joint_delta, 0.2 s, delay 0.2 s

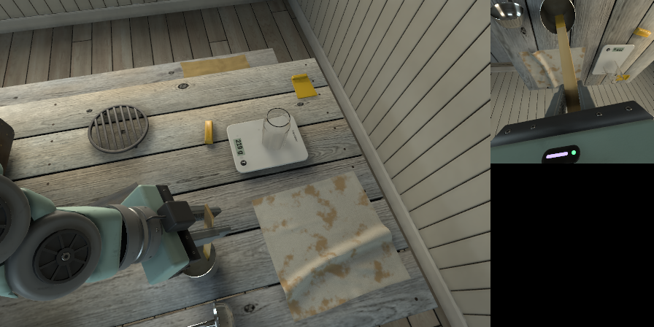R joints 43 30 29 -7 33 -27 -127, 366 -540 282, 60 17 -78, -27 96 0, 23. Torso joints 480. Camera 370 -664 726, 14 44 -89, 97 -24 3

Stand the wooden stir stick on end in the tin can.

R527479470504562509491492
